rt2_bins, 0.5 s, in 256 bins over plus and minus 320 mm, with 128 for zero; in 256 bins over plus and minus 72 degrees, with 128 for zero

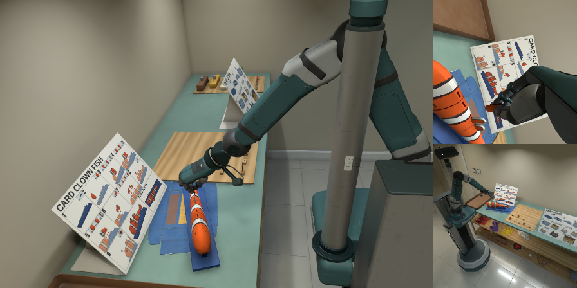R 145 549 1032, 41 23 -88, -38 92 7, 0, tips 15 39 124, 24 52 126, 7 52 126. Base. Camera -570 298 1637, 83 19 -52, 17 -98 -9

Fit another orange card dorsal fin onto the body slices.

0 125 127 109 130 129 128 255 128 128 128 128 128 128 128 128 128 128 128 128
